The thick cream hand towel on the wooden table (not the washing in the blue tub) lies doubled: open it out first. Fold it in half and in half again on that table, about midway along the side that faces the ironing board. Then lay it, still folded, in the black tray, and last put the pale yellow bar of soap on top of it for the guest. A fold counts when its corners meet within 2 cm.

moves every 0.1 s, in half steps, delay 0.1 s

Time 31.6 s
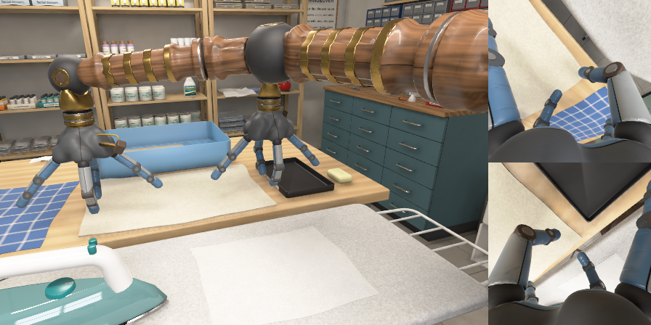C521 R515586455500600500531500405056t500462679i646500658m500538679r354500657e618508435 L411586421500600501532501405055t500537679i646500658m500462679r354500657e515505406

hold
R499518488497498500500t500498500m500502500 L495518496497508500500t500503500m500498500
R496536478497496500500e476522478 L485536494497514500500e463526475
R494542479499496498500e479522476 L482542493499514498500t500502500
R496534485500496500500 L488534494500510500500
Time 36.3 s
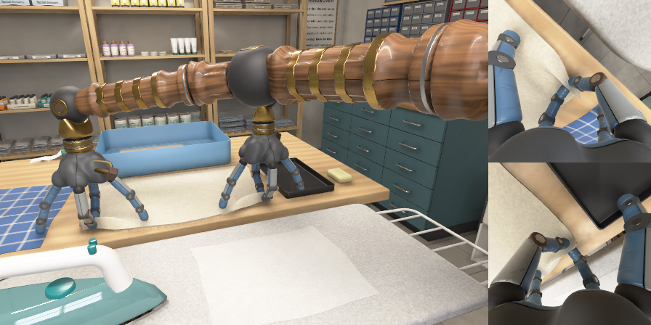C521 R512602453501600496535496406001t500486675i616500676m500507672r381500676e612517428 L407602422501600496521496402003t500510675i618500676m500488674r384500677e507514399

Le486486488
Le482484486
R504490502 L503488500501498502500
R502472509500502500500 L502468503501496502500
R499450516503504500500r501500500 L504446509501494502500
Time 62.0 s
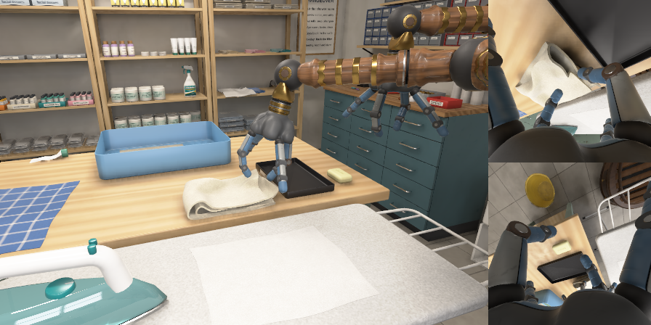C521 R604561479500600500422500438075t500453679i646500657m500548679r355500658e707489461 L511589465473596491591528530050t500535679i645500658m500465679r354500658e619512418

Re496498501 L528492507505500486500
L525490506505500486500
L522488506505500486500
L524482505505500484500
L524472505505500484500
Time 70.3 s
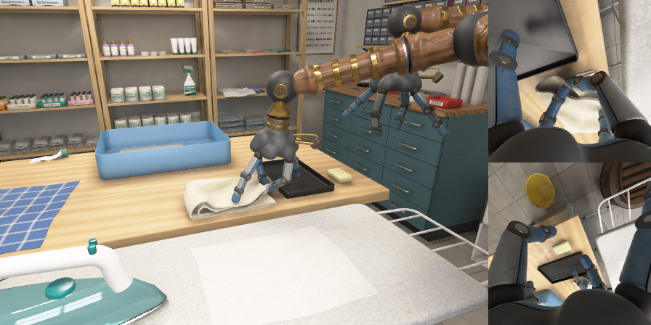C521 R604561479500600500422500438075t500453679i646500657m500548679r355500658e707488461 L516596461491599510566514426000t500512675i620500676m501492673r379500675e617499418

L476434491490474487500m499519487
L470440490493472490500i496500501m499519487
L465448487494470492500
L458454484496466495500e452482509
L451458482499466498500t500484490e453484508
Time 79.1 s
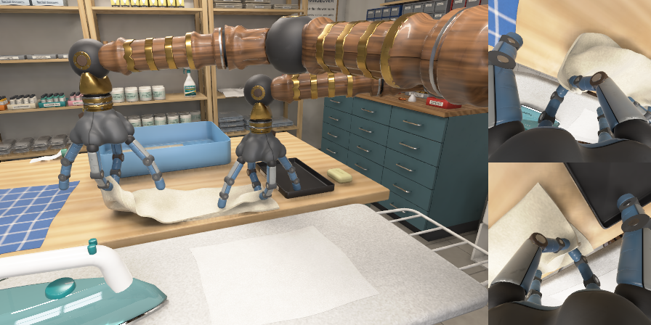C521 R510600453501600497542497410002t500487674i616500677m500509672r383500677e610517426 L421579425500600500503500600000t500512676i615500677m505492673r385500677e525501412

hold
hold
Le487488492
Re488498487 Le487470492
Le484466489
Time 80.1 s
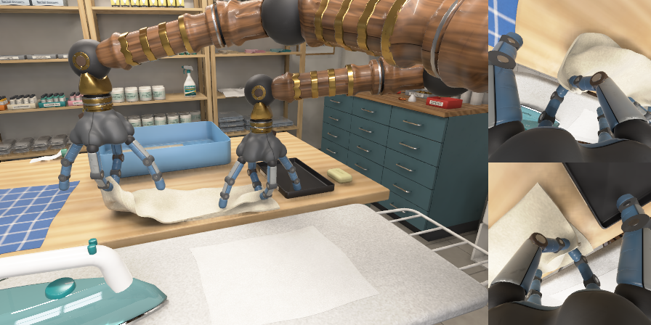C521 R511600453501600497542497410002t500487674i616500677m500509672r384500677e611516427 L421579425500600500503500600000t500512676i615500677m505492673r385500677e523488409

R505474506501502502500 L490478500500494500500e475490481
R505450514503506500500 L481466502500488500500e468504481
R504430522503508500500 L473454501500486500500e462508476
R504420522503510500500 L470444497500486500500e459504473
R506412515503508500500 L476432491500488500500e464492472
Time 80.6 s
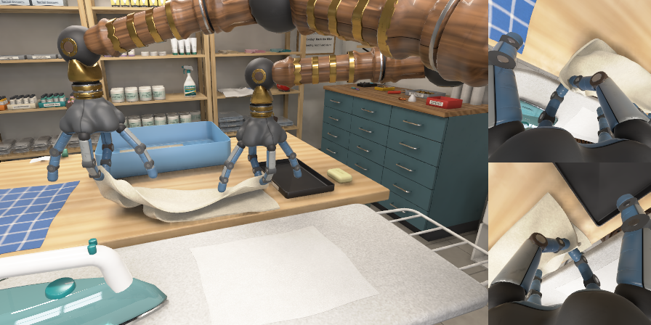C521 R511588457501600499538499408002t500487674i616500677m500509672r384500677e611511428 L415571426500600500494500600000t500512676i615500677m506492673r385500677e518482404

R506408505501506502500 L486422488501492502500
R510402493501506502500 L492414483
R512394486 L497410480e481472479
R511392482500502500500 L501414474e483468478
R510396477499502498500 L503420468e491472482
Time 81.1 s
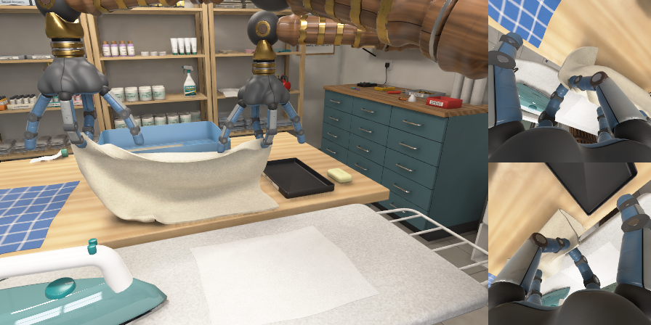C521 R512561457499600500533501406002t500487674i616500677m501508672r384500677e614498431 L411549422500600500489500599000t500512676i615500677m506492673r385500677e514474399

R513402470499502498500 L509432458e498472487
R517410462499502498500e500452490 L517440450e506468491
R521420449 L522444443e510464493
R527428437 L524446439
R528434428 L524448436
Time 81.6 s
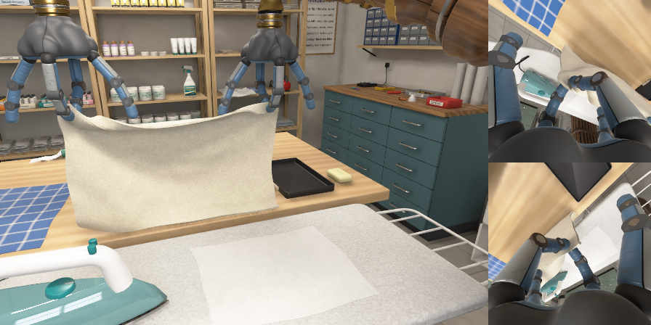C521 R515537446500600500532500405001t500488674i616500677m501508672r384500677e618483431 L414532409500600501489499599000t500512676i615500677m506492673r385500677e519461397

R528438428 L522452440e507472490
R525442433 L518456444e503476488
R522448440 L515462451e502482489
R517458452 L515470464e501490494
R513470468 L513478475e498506504
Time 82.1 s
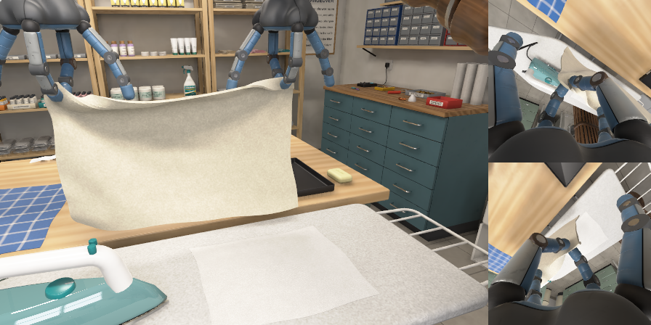C521 R521521428499600501532501405001t500488674i616500677m501508672r384500677e624474433 L419520394500600501489499599000t500512676i615500677m506492673r385500677e524451394

R511484484 L508488487
R506496495
hold
hold
hold
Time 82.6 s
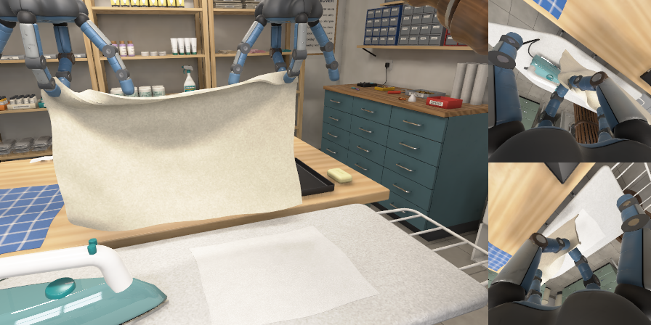C521 R522518426500600500532500405001t500488674i616500677m501508672r384500677e624472433 L420519392500600500489500599000t500512676i615500677m506492673r385500677e525450395

hold
L506496498
L507496500
hold
L503496498
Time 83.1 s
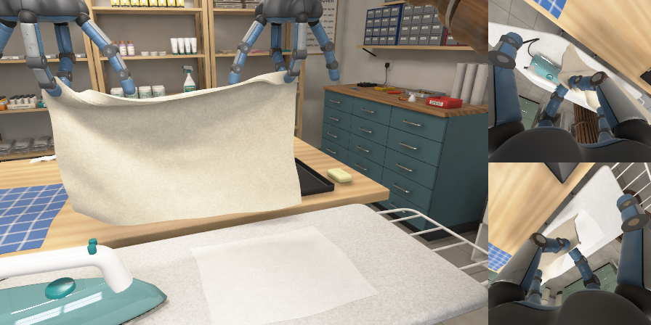C521 R522518426500600500532500405001t500488674i616500677m501508672r384500677e624472433 L420518392500600500489500599000t500512676i615500677m506492673r385500677e526450395

hold
hold
hold
hold
R500512513 L494512512e480534510
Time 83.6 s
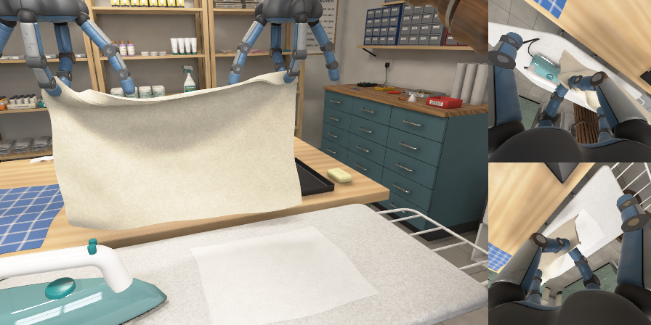C521 R522518426500600500532500405001t500488674i616500677m501508672r384500677e624472433 L420518392500600500489500599000t500512676i615500677m506492673r385500677e526450395

R493528530 L486528528e472558519
R486542548 L480542543e464576522
R484550558 L475548554500500500500e464576515
R482554566 L476552564e462564506
R482554569 L476552568e463554498
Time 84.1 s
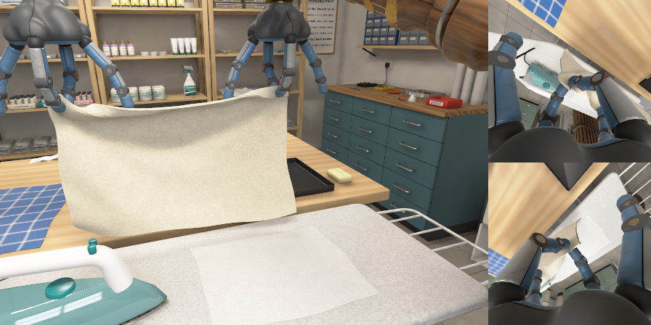C521 R518529437501600499532499405001t500488674i616500677m501508672r384500677e621477433 L415529403501600499489501599000t500512676i615500677m506492673r385500677e520464399

R482556572504500502500 L479554571e462552493
R480558573506500505500 L479556571505500504500
R482560572510500507500 L478558570506500505500
R483564570514502509500 L479562569508500507500
R484564568517502510500e488532491 L481564567510500507500
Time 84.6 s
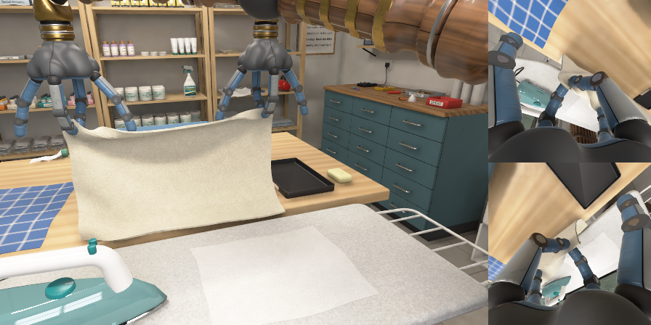C521 R511546458498600503532504405001t500488674i616500677m501508672r384500677e615487429 L408545424499600501489499599000t500512676i615500677m506492673r385500677e512477398

R482564566518500511500 L481562567510500507500
R482562566517500512500 L480560566512500509500e460552480
R482562566517500512500 L480560566514500509500e459548476
R484556565521500514500 L480552563516498511500
R486548564524500515500 L482544562520498513500
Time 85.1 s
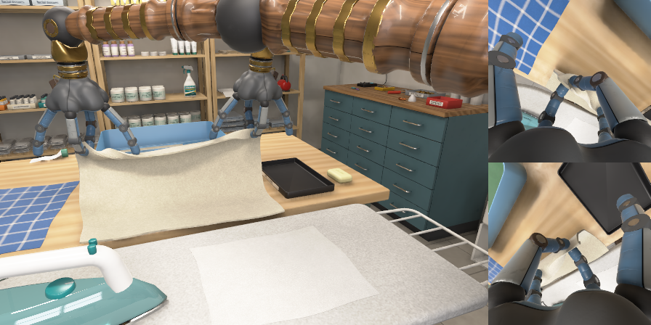C521 R505564477488598518530520407001t500487674i616500677m501508672r384500677e612496428 L401564443494599510490489599000t500512676i615500677m506493673r385500677e504490395

R487542565525500516500 L482540562524500515500
R486540564525500516500 L482538562525500516500
R485540559525500516500 L484536558525500516500
R485534554524500515500 L484532552525500516500
R491528544520500513500 L486524541520500513500
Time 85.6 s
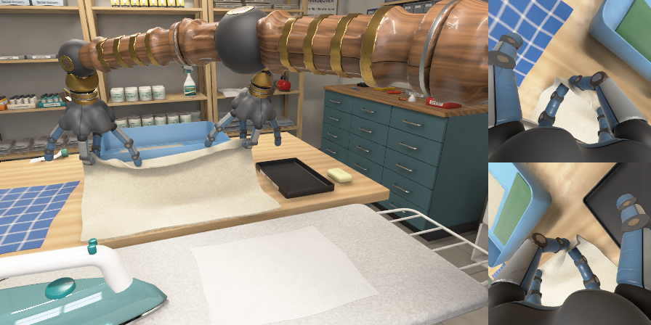C521 R499576495476590537526543414001t500487675i616500677m501508672r384500677e614505431 L395576462483594529492469595000t500512676i615500677m506493673r385500677e503499396

R495518529516500511500 L490514530513500510500t500483489
R500508513 L497506512508498507500
hold
L503492498502500503500
hold
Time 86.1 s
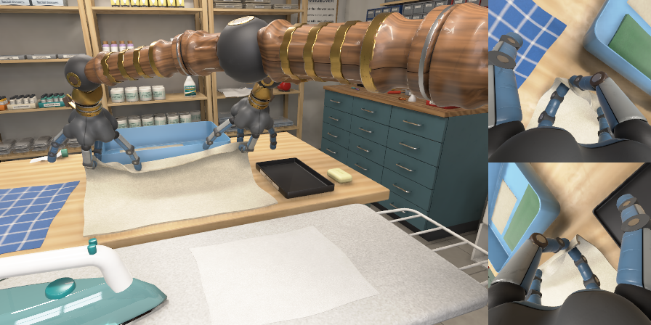C521 R496580502472585545524551418001t500487675i616500677m501508672r384500677e614509431 L393580468478590537493461592000t500512676i615500677m506493673r385500677e503503397

hold
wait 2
R514496479494500495500e486496485 L512496476498500497500e491494492
R521496459486500491500 L519496455495500494500e500488500
R525492443480500487500 L522492440494500492500e505486504
R530494434476500485500 L526494432493502490500
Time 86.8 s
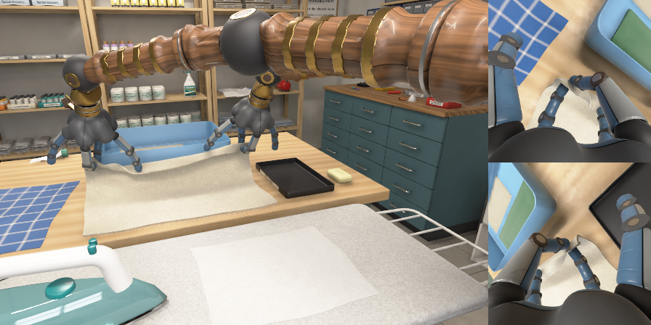C521 R498580498474588541525547415001t500487675i616500677m501508672r384500677e615507432 L394580464480591536493462592000t500512676i615500677m506493673r385500676e506499398

R530494430474500485500 L527494429492502489500m494520486
R529498433474500485500 L524496429492500489500
R526504435476500485500 L522502433493500490500
R525508441478500487500 L522508440495502494500e500498500
R525514443480500487500 L521512444e504496502
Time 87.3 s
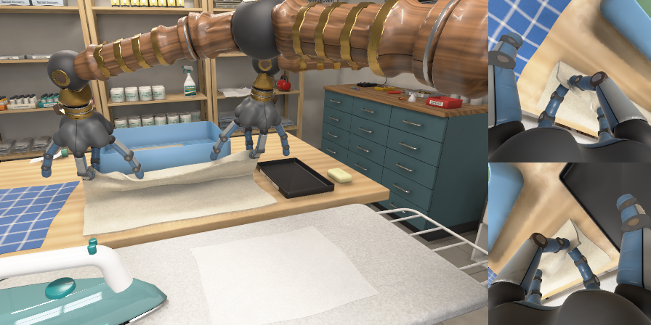C521 R505580480487597520530524408001t500487675i616500677m501508672r384500677e614506431 L401580445489595531491468594000t500512676i615500677m506493673r385500676e510493401

R522518446483500488500m499482488 L519516445e505500504
R521522449484500489500 L520518450e502502503
R519522453486500491500 L518518454
R519520458490500493500 L514518459
R518518464492500493500 L514518462
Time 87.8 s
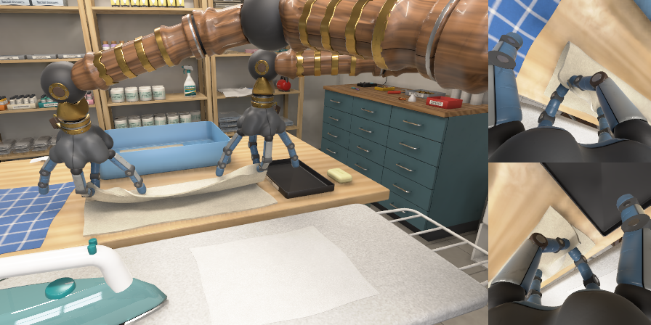C521 R510586466496600505532506405001t500487675i616500677m501508673r384500677e612509429 L406586432490595530491469595000t500512676i615500677m506493673r385500676e514490404

R517516467494500495500t500514491 L512516466
R514514469t500513492e495506496 L510512470t500484489i501500500m494519486r499500500
R511506482497500500500t500502497i508500496m499495495r492500496 L507506480t500495495i509500496m494506494r492500497
Rt500482502i517500491m499520503r480500489 L506498491t500517501i520500489m494480503r479500489
Rt500474503i528500481m499533505r479500488 L504496495t500527502i523500486m494468505r478500487
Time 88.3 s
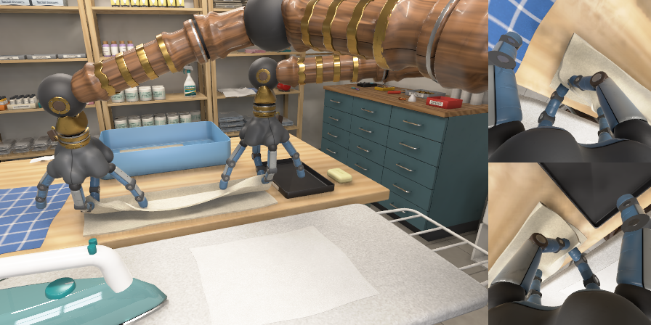C521 R512590458500600500532500405002t500487675i617500677m501508673r383500676e615511431 L408590424490595530491469595000t500513676i617500676m506493673r383500676e515490405

Rt500466504m500534506r484500489 L502494496t500534503i520500487m496459506r481500487
R504496499t500479503i514500489m500527505r486500489 L504494495t500522502i515500489m499472504r486500489
Ri507500495m500514502 L504496495m500486502
R506496498 L504496495
Rm500502500 L504496495
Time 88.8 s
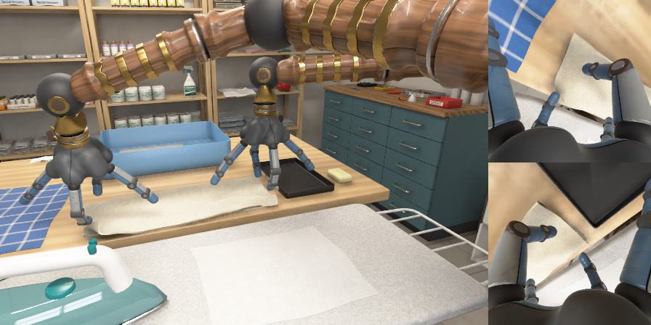C521 R513590458500600500532500405073t500453679i645500658m500545679r357500660e615511431 L408590422490595530491470595074t500547679i645500658m500453678r355500659e515490405

L504494495
Rt500501500
L504496495
R506496498 L502496493
L504494495
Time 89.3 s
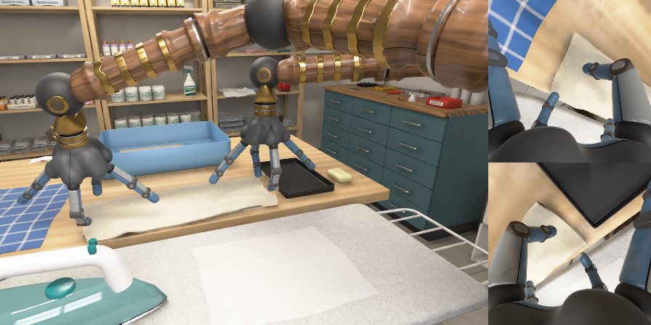C521 R513590458500600500532500405075t500453679i646500657m500547679r355500658e615511432 L408590422490595530491470595076t500548679i646500657m500452679r354500658e515490405

R506494498 L504492495497500500500t500503500m500497500e491504494
R507478500 L502476493488500497500t500508500m500492500e491504494
R510460500 L501456492478500491500t500512500m500488500e490510493
R512448499 L504446492473500491500e487512492
R516446501500502500500 L506446491470502490500
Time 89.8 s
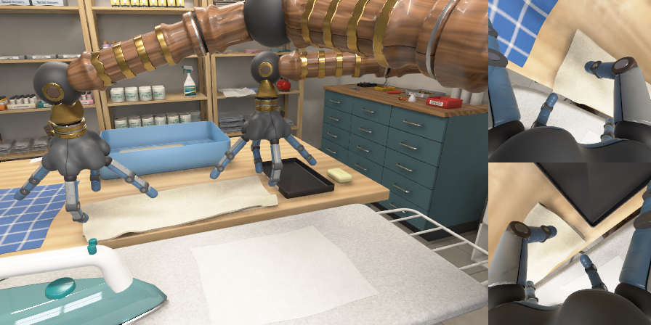C521 R514586458500600500532500405075t500453679i646500657m500547679r355500658e616508433 L408585420493597521490478597089t500555679i646500657m500446679r354500658e515488404

R522450503500506500500 L511454494474508492500
R532458506499510498500 L516466498481512495500
R550468510499516498500e539480528 L529480508488522497500
R568478514500524500500 L539490515494532499500
R585482519498530501500 L547494519498534501500e527492519
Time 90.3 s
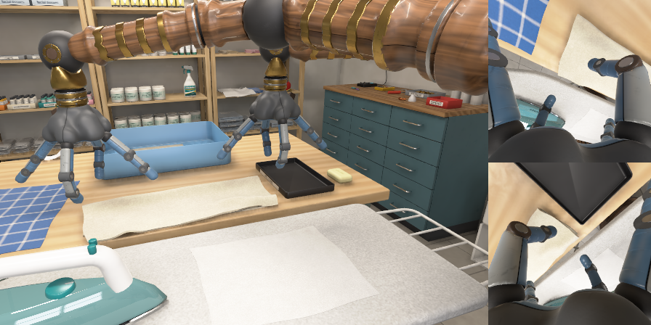C521 R521574460500600500524500403075t500453679i646500657m500547679r355500658e625501440 L412575419500600501500499600100t500560679i646500657m500440679r354500658e516489405

R593484520497532500500 L549496521500536500500
R596484520497534500500 L549500521500536500500
R593486520499536498500e581492537 L546504521500536500500
R593486520499536498500e580490532 L546500521499536498500e528496514
R593484520499534498500e579494528 L545500519499536498500e530494513
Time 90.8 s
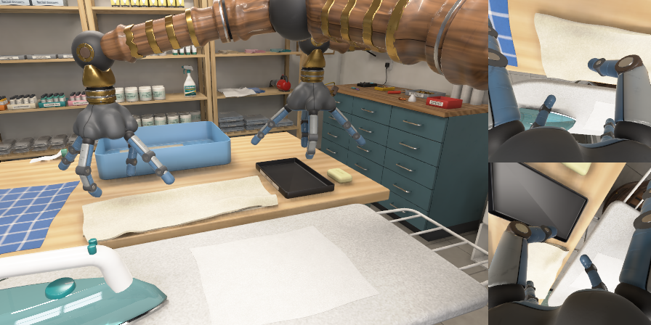C521 R545570466499600501492501400075t500453679i646500657m500547679r355500658e651497455 L424575425499600500534500594100t500560679i646500657m500440679r354500658e527486411

R596484520497534500500e581494524 L546500521500536500500e531494514
R596486520497534500500e580494520 L549500521500536500500e531496514
R597486522499534498500e579494515 L547498519500536500500e532496513
R596486520499534498500e578494511 L546500521500536500500e532500513
R593486520497536500500e579492508 L546500521500536500500e531498511
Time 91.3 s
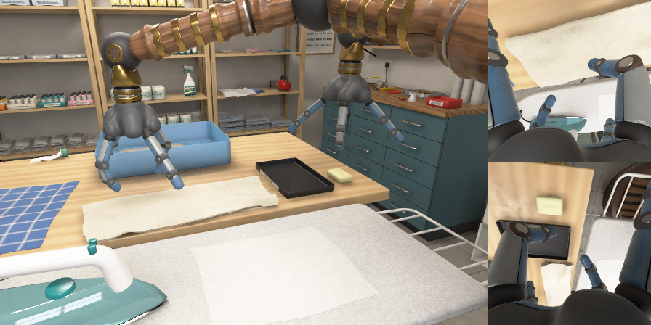C521 R571566472499600501460501408075t500453679i646500657m500547679r355500658e676494461 L437576431500600500565500576100t500560679i646500657m500440679r354500658e538482415

R593486520497536500500e578492504 L547500519499536498500e530496510
R591486521499534498500e576492500 L547500519500534500500e530496510
R589486521499532498500e572494498 L546500521500534500500e532496509
R578486516499528498500e562494496 L542500519500532500500e525494506
R565488513499524498500e549498495 L538500517500528500500
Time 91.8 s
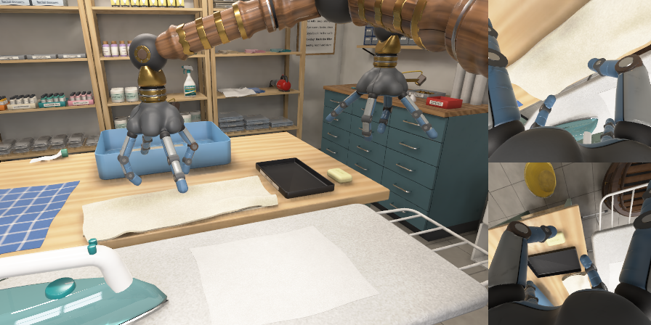C521 R596562477499600501432500427075t500453679i646500657m500547679r355500658e700490462 L449576437500600500587500549100t500560679i646500657m500440679r354500658e549478418

R550492510499518498500e536496495 L528500511500522500500
R535494506499512498500 L520500507500516500500
R520496503 L510498503499508498500
R506498498500502500500
L502500499500500500500
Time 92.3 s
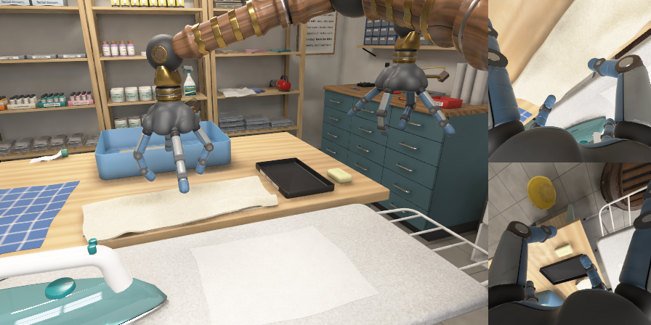C521 R608561480500600500422500438075t500453679i646500657m500547679r355500658e711489460 L456577440500600500595500531100t500560679i646500657m500440679r354500658e554476418

hold
R502498499
hold
R499500498 L499498498
hold
R499498498
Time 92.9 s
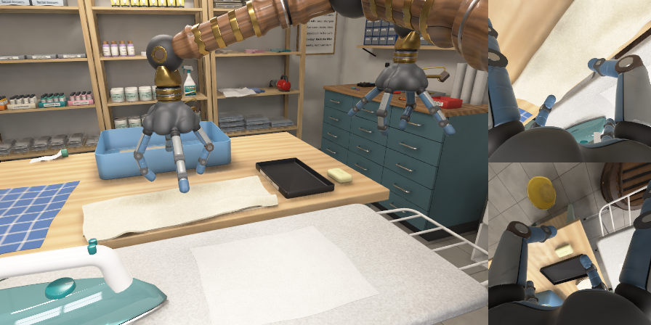C521 R608561480500600500421500438075t500453679i646500657m500547679r355500658e711489461 L456577441500600500595500531100t500560679i646500657m500440679r354500658e554476419

hold
R502498499 L502498499
hold
R492500496500496500500t500505500m500494500 L496498495500506500500t500495500m500506500
R476504488500488500500m500490500 L489500488500514500500t500489500m500512500
R457506483500480500500t500506500m500495500 L480504483501522502500t500488500m500512500
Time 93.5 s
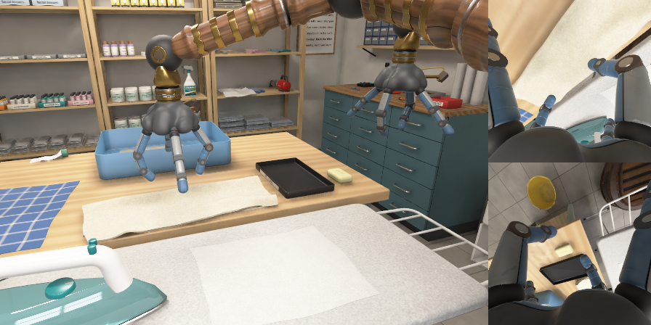C521 R607561480500600500422500437073t500454679i646500657m500547679r355500658e710489461 L455577440500600500595500530099t500559679i646500657m500441679r354500658e553476418

R441508479500474500500t500506500m500495500e440510508 L474506479501530502500t500488500m500513500
R432510474500470500500t500503499i499500501m500496499e429506506 L470506477501534502500t500488500m500513500
R425510471502468499500t500508497i496500503m500487496r504500504 L468506474501536502500t500498500i499500500m500504499
R423512471501466502500t500502499i499500500m500498499r499500500 L467506473501536502500t500490497i497500503m500514495r504500504e462502489
R424512472501466502500t500507498i498500502m500492497r504500503 L469506476501536502500t500497500i500500499m500504500r500501500e462504489
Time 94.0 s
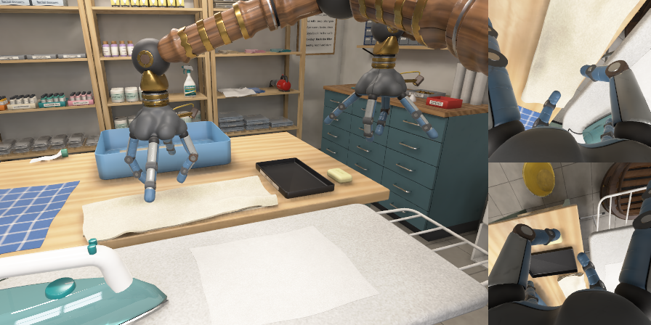C521 R591564475501600500441500420054t500462678i645500658m500536678r355500658e694491462 L448579435499600501600501501063t500541679i646500658m500459679r354500658e547477417

R425512471501466502500t500498502i503500498m500505502r498500498 L471504475501538502500t500493498i499500501m500509498r502500501e463504488
R424514470501466502500 L471506475500538503500t500489496i496500503m500516494r503500503e464508489
R424512472501466502500r497500497 L469504476500536503500t500501500i503500497m500500501r498500499e464510489
R424512472501466502500r495500496 L471506475501536502500t500496499i502500498m500506498r502500502e463510488
R425512471501466502500i501500499r495500496 L471504475501536502500t500506504i509500492m500489505r498500498e462508486
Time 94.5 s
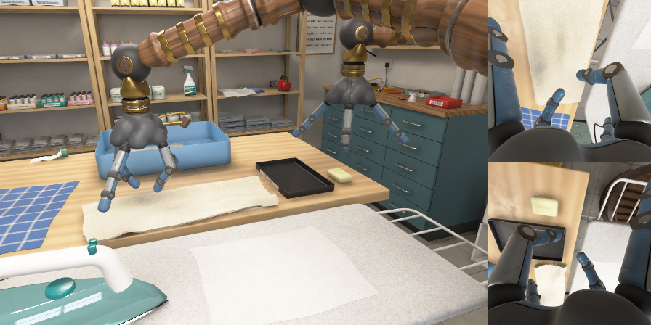C521 R566568467501600500474500403054t500463679i645500658m500537678r358500662e668496460 L437582428498600502592502462042t500533676i640500663m500472675r355500659e536476412

R425514471501466502500r495500496 L469504476501536502500r498500498e464510485
R424518472501468502500 L470504477501536502500t500504502i505500496e464512485
R425522474501470502500 L471504475501536502500i503500497e461514485
R425526474501472502500 L471504475500536503500i501500499e462510483
R424530472501472502500i502500498 L471506475500536503500e467526490
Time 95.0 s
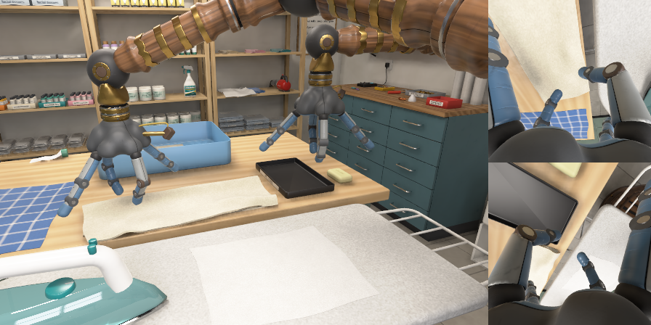C521 R546573460501600499503499400054t500463679i645500659m500537679r355500659e651499455 L429583422498600503575503434054t500537679i645500658m500463679r356500660e528476409

R422532474502472503500r498500498 L471504475501536502500r497500497e470536493
R423532475502472503500 L472506476501538502500
R429530476501474502500 L470504477501536502500
R435528477501476502500 L473504478501532502500
R445522481502480503500 L478502481501526502500
